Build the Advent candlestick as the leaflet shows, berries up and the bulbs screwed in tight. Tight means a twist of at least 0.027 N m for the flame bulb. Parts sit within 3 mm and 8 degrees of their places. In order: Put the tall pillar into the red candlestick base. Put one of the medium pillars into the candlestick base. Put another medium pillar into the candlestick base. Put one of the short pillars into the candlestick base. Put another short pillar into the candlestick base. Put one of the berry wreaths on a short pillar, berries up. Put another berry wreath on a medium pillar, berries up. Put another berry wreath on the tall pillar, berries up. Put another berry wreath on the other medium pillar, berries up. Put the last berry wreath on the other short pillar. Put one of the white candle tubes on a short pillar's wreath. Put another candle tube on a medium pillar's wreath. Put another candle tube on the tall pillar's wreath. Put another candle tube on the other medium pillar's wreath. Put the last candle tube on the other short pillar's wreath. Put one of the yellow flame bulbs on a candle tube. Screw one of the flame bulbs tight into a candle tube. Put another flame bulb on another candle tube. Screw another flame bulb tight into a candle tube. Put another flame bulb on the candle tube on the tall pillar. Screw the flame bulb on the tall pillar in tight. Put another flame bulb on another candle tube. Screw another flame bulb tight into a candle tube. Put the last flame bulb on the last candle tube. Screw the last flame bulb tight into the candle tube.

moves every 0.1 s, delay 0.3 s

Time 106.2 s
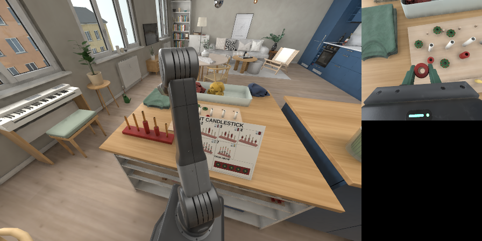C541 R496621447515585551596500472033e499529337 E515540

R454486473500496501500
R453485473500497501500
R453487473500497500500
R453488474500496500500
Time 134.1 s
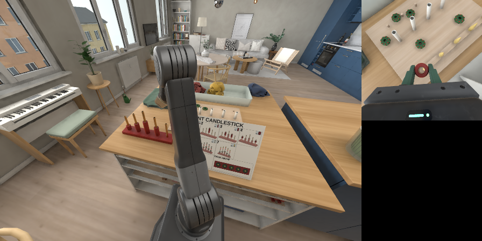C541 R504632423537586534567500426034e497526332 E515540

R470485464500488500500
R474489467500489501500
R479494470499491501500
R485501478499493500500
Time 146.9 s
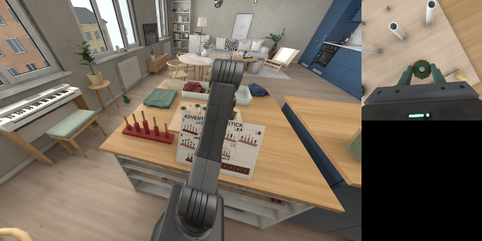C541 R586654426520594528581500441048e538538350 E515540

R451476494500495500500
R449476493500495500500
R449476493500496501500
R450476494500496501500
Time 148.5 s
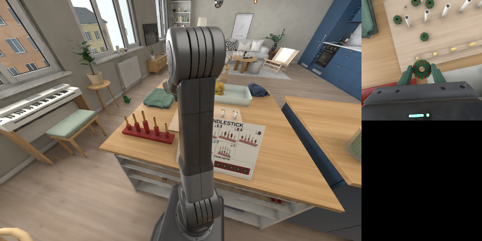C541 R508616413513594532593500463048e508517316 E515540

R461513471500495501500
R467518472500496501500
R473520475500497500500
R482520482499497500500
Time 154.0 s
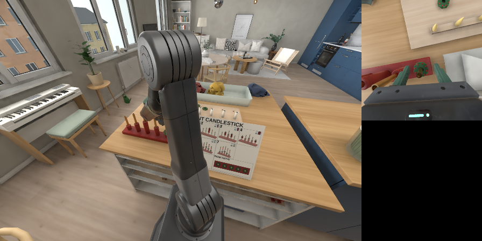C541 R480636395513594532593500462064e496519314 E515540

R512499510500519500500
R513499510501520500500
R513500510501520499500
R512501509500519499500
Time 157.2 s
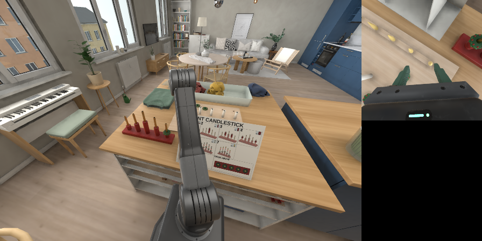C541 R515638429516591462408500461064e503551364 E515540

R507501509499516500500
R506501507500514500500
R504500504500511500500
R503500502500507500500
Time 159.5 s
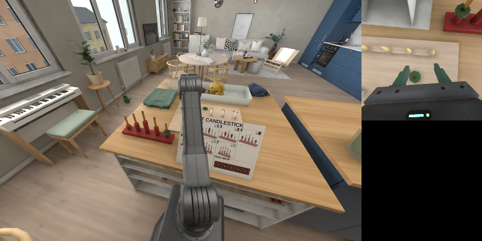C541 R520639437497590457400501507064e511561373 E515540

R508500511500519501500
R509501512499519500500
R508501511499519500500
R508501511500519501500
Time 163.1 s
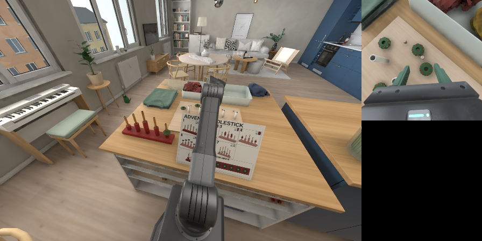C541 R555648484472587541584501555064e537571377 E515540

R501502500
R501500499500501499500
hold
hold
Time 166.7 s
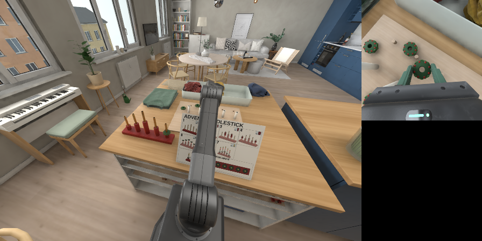C541 R557655486478587544589500545048e537574378 E515540

R479474481500497500500
R472472475500497500500
R467475469500497500500
R463479466500496500500
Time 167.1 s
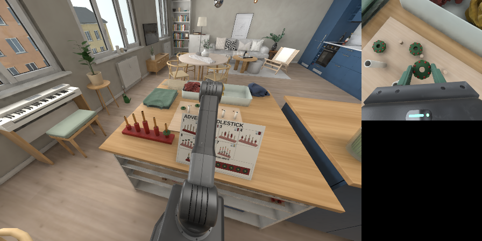C541 R552649482477587544589500546048e535567375 E515540

R461483465499496501500
R460485465499496501500
R459485464500496500500
R459485463500496500500
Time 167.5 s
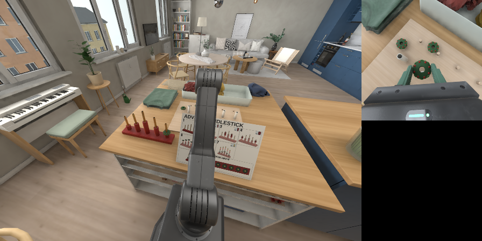C541 R538639469475586544586500550048e528550364 E515540

R460486463499496500500
R460486465499496500500
R460486466500496500500
R460486465500496500500
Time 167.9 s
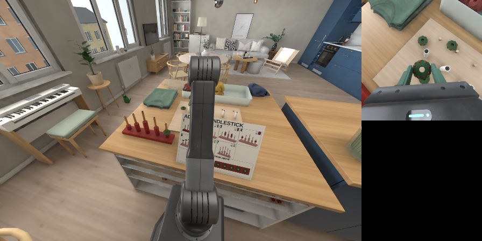C541 R521633454472586542584500555048e520537352 E515540

R461487464500496500500
R463488464499496501500
R463487465499496501500
R463486466500496500500
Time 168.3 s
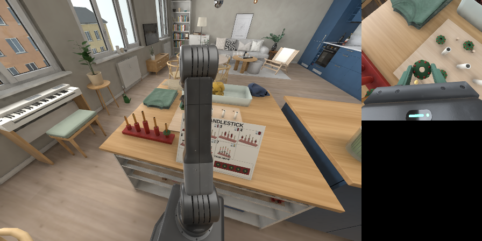C541 R504628439471587540580500559048e513528338 E515540

R462486466500496500500
R461486464500496500500
R461486463500496500500
R462487463500496500500
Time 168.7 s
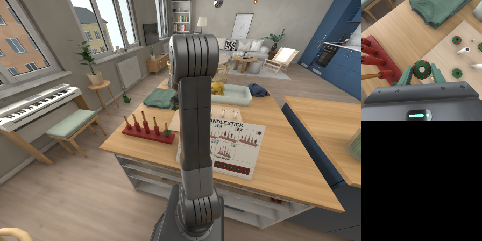C541 R488622424468587538577500564048e509521325 E515540

R462488464500496501500
R465491468499497501500
R471495472499497500500
R478501480500497500500
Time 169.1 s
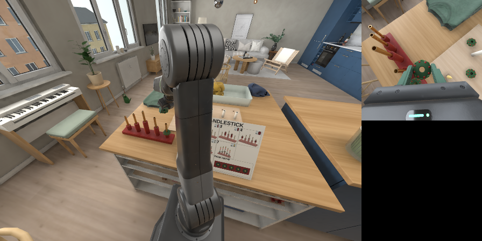C541 R471617409466587537573499568048e506516312 E515540

R485505486
R493508493
R498508497
R500505500
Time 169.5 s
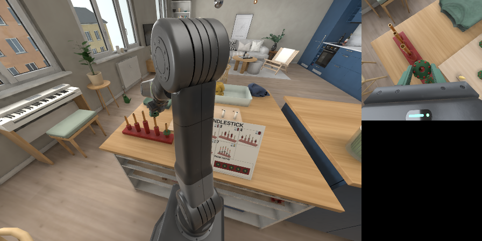C541 R459616398465587535570500571048e505515304 E515540

hold
hold
hold
hold
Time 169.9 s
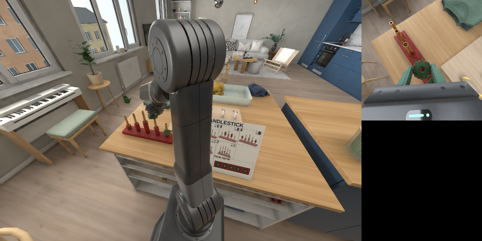C541 R458619397465587535570500571048e504515304 E515540

hold
R501500500
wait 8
R502500500
R503501500
R502501500
R501502499
R501504499
R501506500
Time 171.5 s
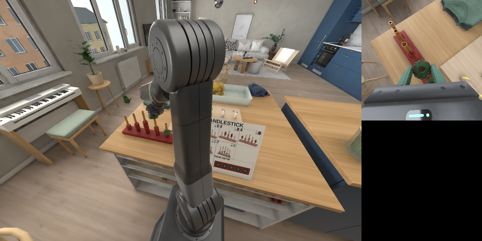C541 R459619397465587535570500571048e504515305 E515540

hold
hold
hold
R501505499
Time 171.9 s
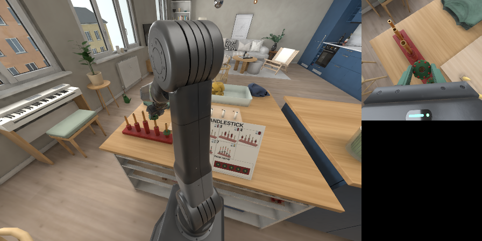C541 R459621397464587535570500571048e504515306 E515540

R502512499
R502523499
R501530499
R500533500
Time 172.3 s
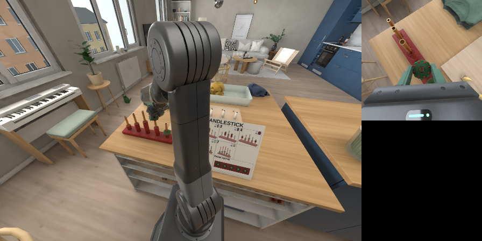C541 R459623397465587535570500571046e503515307 E515540

R500530501
R500522500
R500514500500500500518
R501506500
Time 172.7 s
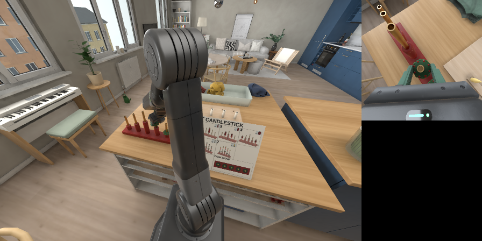C541 R459635397465587535570500571046e499518313 E515540

hold
R501500500
hold
hold
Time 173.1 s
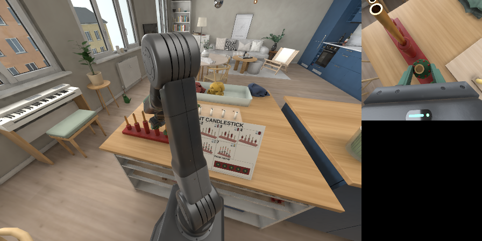C541 R459641397465587535570500571051e497520318 E515540

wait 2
R501492499
R501484499
R501472500
R502463501
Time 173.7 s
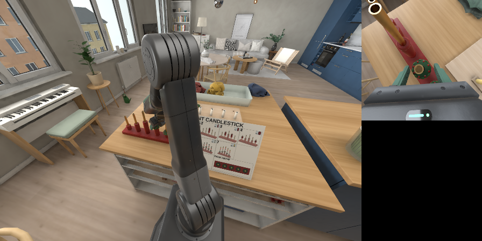C541 R459641397465587535570500571064e497520318 E515540

R506454504
R511451507500499500500
R521458514500498501500
R530472521500497500500
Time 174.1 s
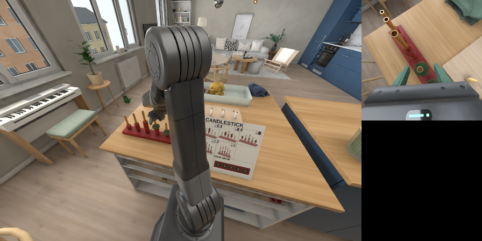C541 R459628398465587535570500571064e501517311 E515540

R538491525500497500500
R541507526500497500500
R541517526500497500500
R539521525500497500500
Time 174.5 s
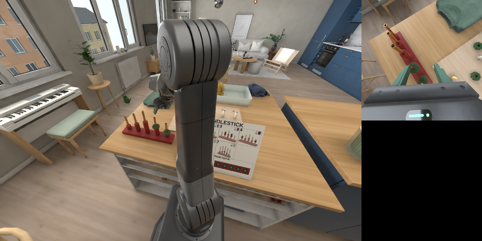C541 R469613405463587534568500573064e507515306 E515540

R538524524500497500500
R539525524501497500500
R539525525
R539525525500498499500
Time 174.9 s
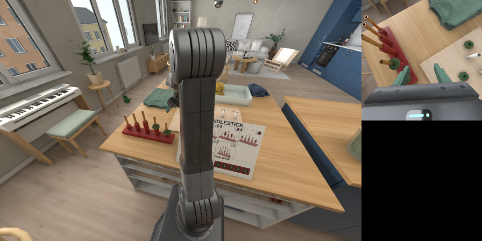C541 R488622418461587531564501577064e510519321 E515540

R538526525500497499500
R538527525500497500500
R538527525500497500500
R537526526501497500500
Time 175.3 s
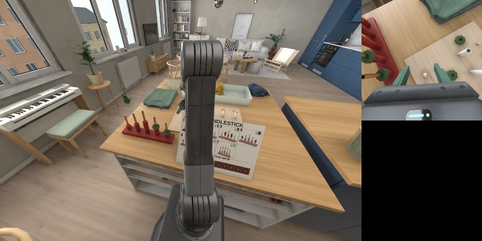C541 R502631428460587530561500579064e514525333 E515540

R534523523501498500500
R530521519500498500500
R524518515
R519515512501499500500
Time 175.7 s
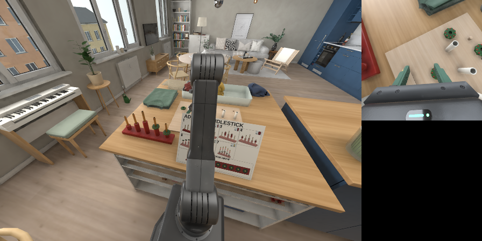C541 R518643439459587528557501582064e522535349 E515540

R513510509
R508506505500499499500
R503503501
R500502499500500500500
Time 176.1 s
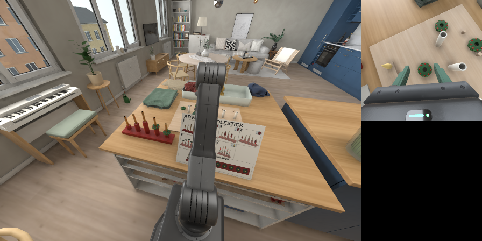C541 R529651446458586528556500583064e529545359 E515540

hold
hold
hold
hold
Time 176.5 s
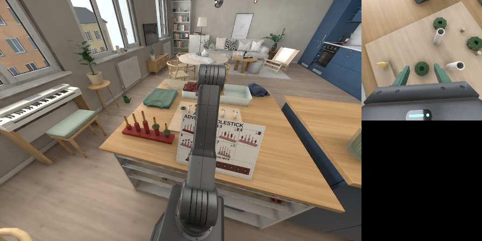C541 R529653447458587527555500584064e529546360 E515540

hold
R499499499
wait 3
R499506499
R497513500
R496522500
R497525499
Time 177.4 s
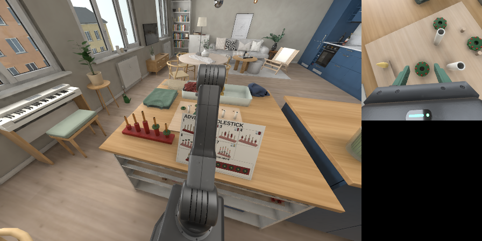C541 R529653447458587527555500583064e529546360 E515540

R498521498
R500513499
R500506499
hold
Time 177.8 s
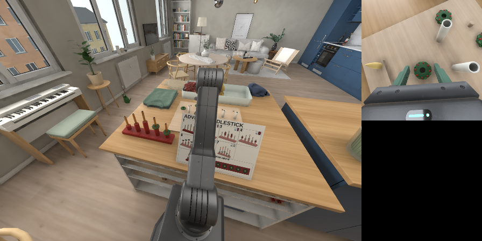C541 R528662447458587527555501584064e529550363 E515540

hold
R500499499500500500477
hold
hold
hold
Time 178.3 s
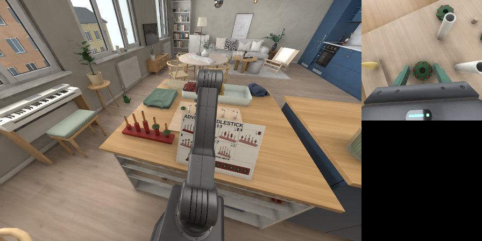C541 R528665447458587527555501583064e529551365 E515540

hold
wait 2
R500499499501500500490
hold
hold
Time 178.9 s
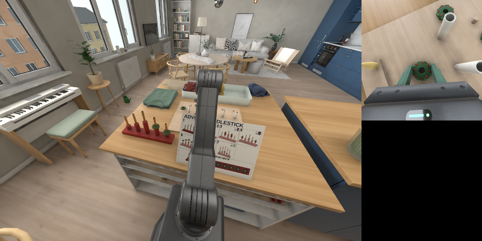C541 R528665447458587527555501583049e529552365 E515540

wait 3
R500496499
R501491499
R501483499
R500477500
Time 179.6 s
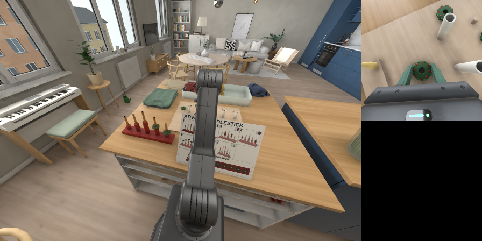C541 R528665447458586528555500583049e529551365 E515540

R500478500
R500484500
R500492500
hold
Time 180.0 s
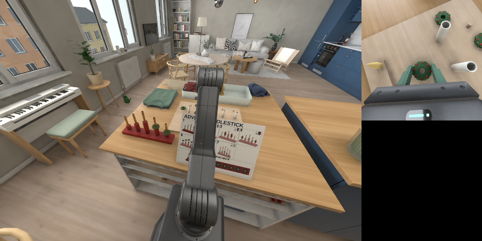C541 R528657447458586528555500583049e529547361 E515540

hold
hold
R494496496
R487492492
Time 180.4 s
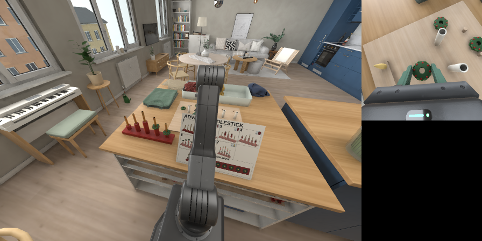C541 R528655447458586528555500583049e529547361 E515540

R476485487
R466480483499501500500
R459476480
R457474478
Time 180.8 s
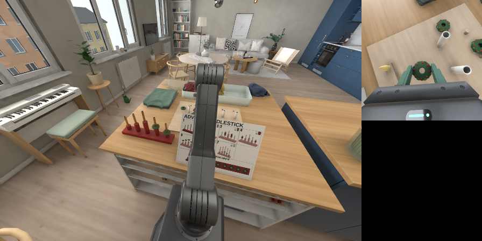C541 R524653445458586528555500583049e527545359 E515540

R456473478
R456473478500500500500
R457473477
R458472477
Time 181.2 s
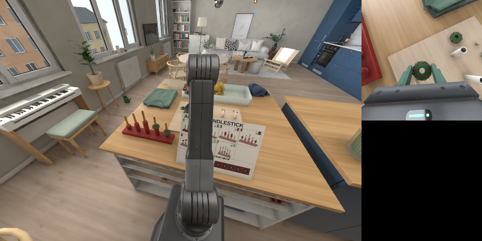C541 R507642437459587528556500583049e518535349 E515540

R457471477
R456471477500501500500
R456472476
R457472476
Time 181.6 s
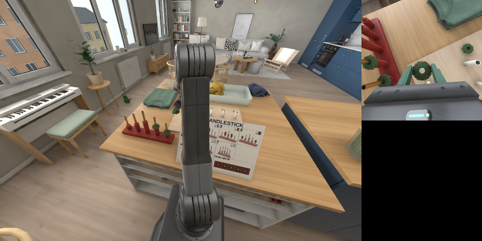C541 R488631427459587528556500583049e510527336 E515540

R458473477
R457473478500500501500
R456474478
R455476478
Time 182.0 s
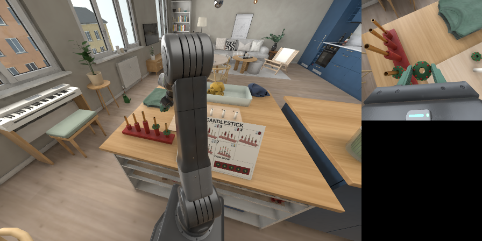C541 R470619417459587528557500582049e505521323 E515540

R457481478500501500500
R462488480
R471497484
R481505489
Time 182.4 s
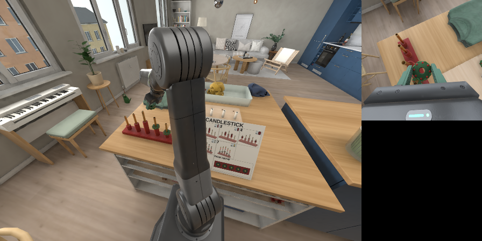C541 R450609408459587528557500582049e502517313 E515540

R491509494
R499509498
R502505500
hold
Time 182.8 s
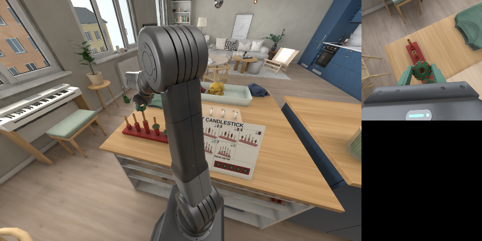C541 R439608402460587529558500581049e499517309 E515540

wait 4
R502499499
hold
hold
hold
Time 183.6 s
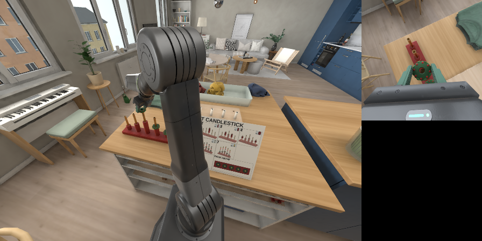C541 R439610402459587529558500581049e498517310 E515540

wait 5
R502500500
R502502500
R502505500
R501506499
R501504499
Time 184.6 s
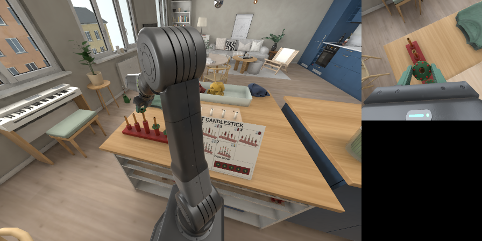C541 R440610402459587529558500581049e498517310 E515540

hold
hold
hold
R501504499
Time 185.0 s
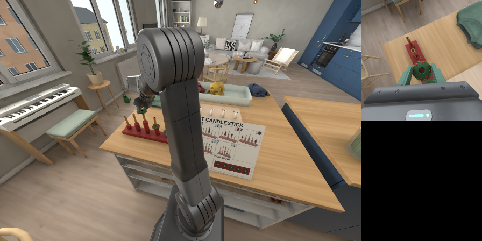C541 R440613402459587529558500581049e497518311 E515540

R501510499
R501520500
R502529501
R502532500
R502529499
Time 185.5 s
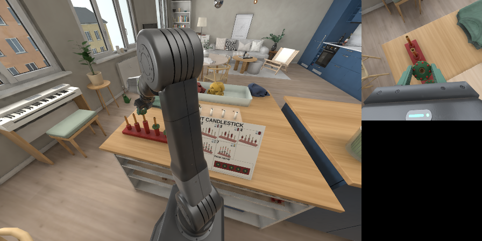C541 R440615402459587529558500582049e497518312 E515540

R502522499
R502514500500500500515
R501506500
hold
